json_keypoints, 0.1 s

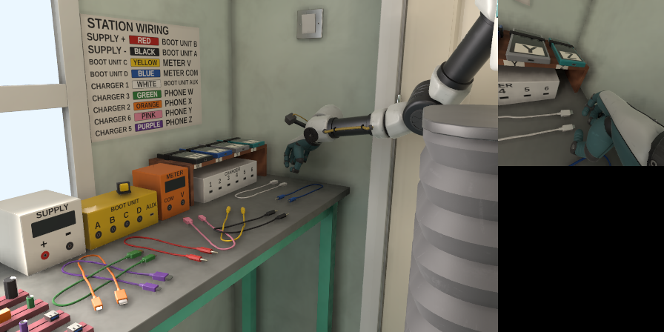R 522 -593 48, 28 9 -96, 59 -80 10, 16, tips 17 25 106, 17 69 108, 6 43 74, -10 40 66, -21 39 59. Base. Camera 154 625 361, 37 -90 -23, -92 -38 0
{"arm": {"points": [488.6, -603.2, 163.2, 511.3, -578.5, 46.6, 532.5, -607.1, 50.2], "thumb": [16.7, 25.4, 106.1], "index": [17.0, 69.3, 107.7], "middle": [6.3, 43.1, 74.0], "ring": [-9.8, 39.8, 65.8], "little": [-21.0, 39.0, 59.5]}, "base": [0.0, 0.0, 0.000]}

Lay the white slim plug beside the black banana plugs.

{"arm": {"points": [486.2, -608.7, 150.6, 508.7, -584.1, 33.9, 530.5, -613.7, 37.7], "thumb": [16.8, 24.8, 106.1], "index": [17.0, 69.7, 107.7], "middle": [6.3, 43.7, 74.3], "ring": [-9.9, 39.8, 65.8], "little": [-20.9, 38.9, 59.8]}, "base": [0.0, 0.1, 0.000]}
